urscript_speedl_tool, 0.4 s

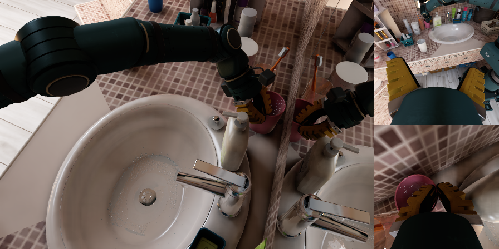R 191 559 413, 54 72 -44, -62 0 -78, 1. L -575 327 722, 82 38 -42, -53 23 -82, 87. Camera 640, 2 83 56, 100 -3 0

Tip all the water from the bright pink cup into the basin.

speedl(in_tool([0.001, 0.000, -0.001, 0.00, 0.00, 0.00]), a=5) # right
rq_move(172) # right
speedl(in_tool([0.000, 0.000, 0.000, 0.00, 0.00, 0.00]), a=5) # left
rq_move(1) # left
